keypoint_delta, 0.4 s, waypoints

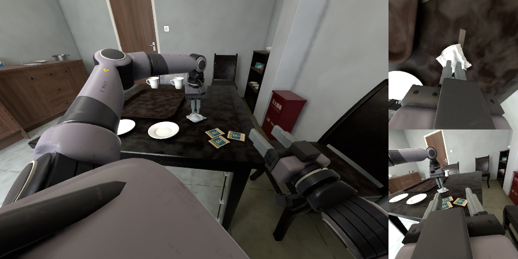R 189 202 287, -23 -9 97, 97 0 23, 60. L 6 276 589, -1 100 9, 100 1 7, 12. Camera 1080, 0 55 84, 100 0 0

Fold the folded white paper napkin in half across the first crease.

R500500500 L498521513504500471504501483
